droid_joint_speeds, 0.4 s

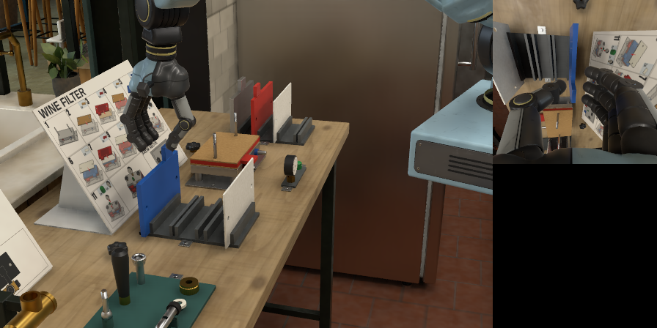R joints -59 52 -55 102 55 50 -38, 714 250 188, 11 2 -99, 94 31 11, 30, tips 0 -28 175, 30 26 178, 0 25 178, -30 26 178. Torso joints 630. Camera -209 1205 684, 54 -74 -39, -81 -58 -2

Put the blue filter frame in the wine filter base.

[0.06, 0.15, 0.13, -0.01, 0.15, -0.11, -0.07, 0.80, 0.000, 0.000, 0.000, 0.000, 0.000, 0.000, 0.000, 0.000, 0.000, 0.000, 0.000, 0.000, 0.000]
